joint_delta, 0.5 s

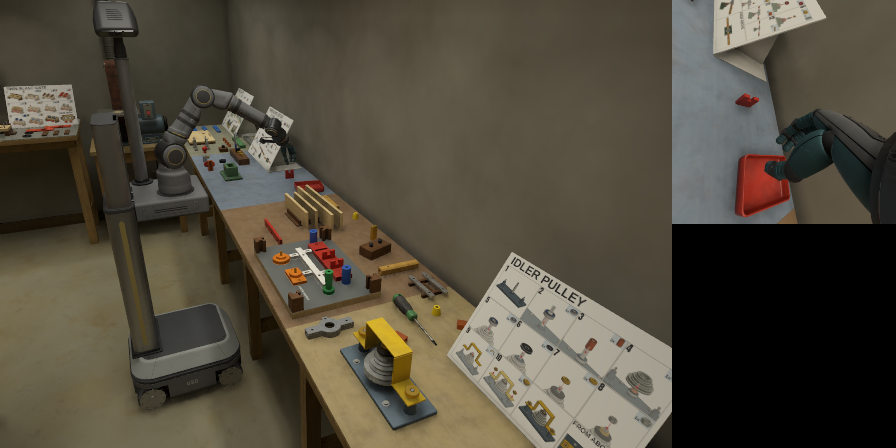R joints -14 29 -20 95 59 35 -87, 585 57 140, 12 -7 -99, 74 67 5, 27, tips 13 20 104, 18 59 105, 3 58 105. Torso joints 583. Base. Camera -89 -1881 765, 39 82 -42, 91 -42 2

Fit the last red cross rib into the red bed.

R504578561369465596394501t500500500i500499500m500500500 B500500500
